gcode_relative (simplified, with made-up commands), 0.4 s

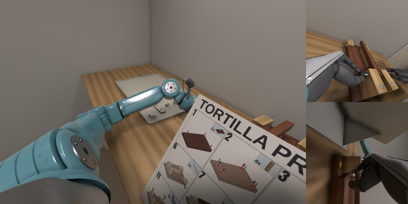R 541 85 87, 48 57 -66, -59 77 24, 16, tips 15 25 124, 15 68 125, 7 44 74. L 532 268 86, -12 -91 -39, -97 2 26, 5, tips 17 -32 125, 16 -61 125, 7 -45 63. Base. Head 60 31. Camera 163 78 409, 43 74 -52, 87 -50 0

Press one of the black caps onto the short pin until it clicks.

T1 G91 G1 X-0.1 Y1.8 Z0.3 A0.0 B0.0 C0.0 S16.8
T1 M100 (index) -0.8 1.0 -0.3
T2 G91 G1 X-0.2 Y-7.7 Z0.1 A0.0 B0.0 C0.0 S0.0
